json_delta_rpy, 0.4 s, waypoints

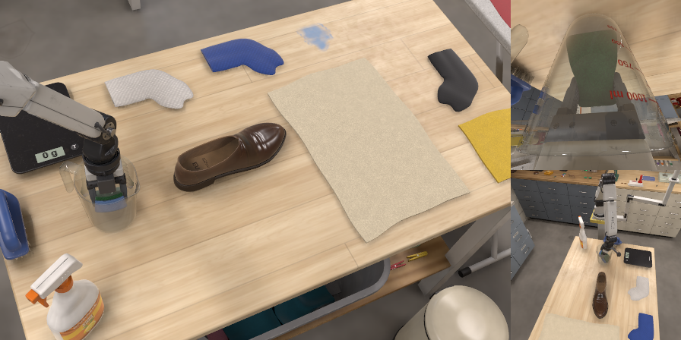R 481 101 76, -5 -25 -97, 98 -18 0, 48. Camera 395 -514 1165, 30 44 -85, 90 -42 10

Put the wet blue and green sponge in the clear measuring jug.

{"arm": {"position": {"x": 0.1, "y": 0.1, "z": -2.0}, "rotation": {"roll": 0.1, "pitch": 0.0, "yaw": 0.0}, "grip": 0.68}}
